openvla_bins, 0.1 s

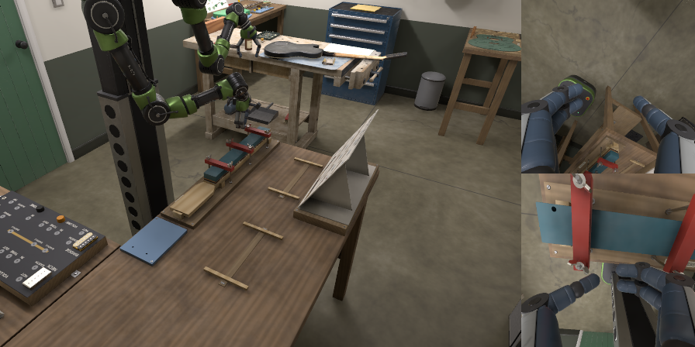R -79 -217 1710, -1 83 56, -29 54 -79, 20, tips 0 -19 130, 12 18 131, -12 18 131. L -67 -660 2067, -2 82 57, 100 1 3, 71, tips 0 45 145, 12 -43 146, -12 -44 146. Base. Camera 1787, 2 -82 -57

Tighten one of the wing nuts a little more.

125 134 121 128 117 121 40 128 128 128 128 128 128 128 128 128 128 128 128 128 128 128 144 128 128 128 128 128 128 128 128 128 128 128 128
